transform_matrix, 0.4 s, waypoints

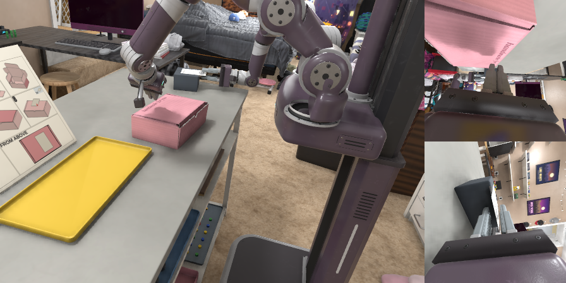R 519 -453 873, 97 23 0, 0 0 100, 23. L 534 53 930, 13 -70 -70, 99 7 12, 5. Base. Camera 127 912 1283, 20 -86 -47, -96 -28 10
right matrix: -0.231 0.002 0.973 0.519 0.973 -0.002 0.231 -0.453 0.003 1.000 -0.002 0.873; gripper: 0.023
left matrix: 0.033 0.991 0.130 0.534 0.708 0.069 -0.703 0.053 -0.706 0.115 -0.699 0.930; gripper: 0.005
base: 0.000 0.000 0.000

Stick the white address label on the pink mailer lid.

right matrix: -0.230 0.002 0.973 0.518 0.973 -0.002 0.231 -0.454 0.003 1.000 -0.002 0.874; gripper: 0.018
left matrix: 0.033 0.990 0.137 0.534 0.708 0.074 -0.703 0.053 -0.706 0.120 -0.698 0.931; gripper: 0.008
